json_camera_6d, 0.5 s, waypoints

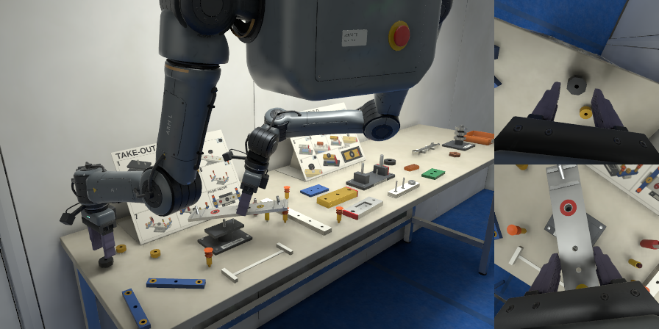R -11 123 1152, -26 89 37, 14 -34 93, 56. L -396 232 1070, 2 94 33, -75 -20 63, 54. Base. Camera 618, -3 -94 -33
{"right": {"position": [-0.011, 0.123, 1.152], "rotation": [-0.954, -0.297, 0.032, 0.138, -0.342, 0.930], "gripper": 0.056}, "left": {"position": [-0.396, 0.232, 1.070], "rotation": [-0.659, 0.266, -0.704, -0.752, -0.203, 0.627], "gripper": 0.054}, "base": [0.000, 0.000, 0.000]}

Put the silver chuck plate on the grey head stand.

{"right": {"position": [-0.048, 0.119, 1.167], "rotation": [-0.811, -0.216, -0.543, -0.487, -0.263, 0.833], "gripper": 0.046}, "left": {"position": [-0.396, 0.232, 1.070], "rotation": [-0.659, 0.267, -0.703, -0.752, -0.202, 0.628], "gripper": 0.054}, "base": [0.000, 0.001, 0.000]}
